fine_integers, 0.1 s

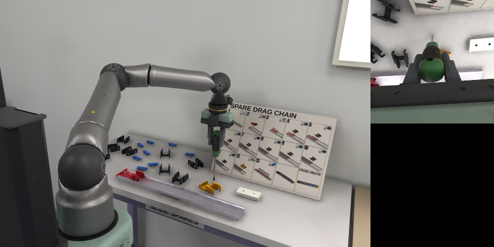R 536 -161 160, 0 0 -100, 0 -100 0, 32. Base. Camera -469 -567 603, 83 45 -32, 48 -88 2
53556,-16106,16043,-31376,50,-29,3189,0,0,0

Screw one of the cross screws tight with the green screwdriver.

53492,-15589,17733,-31379,44,-46,2234,0,19,4
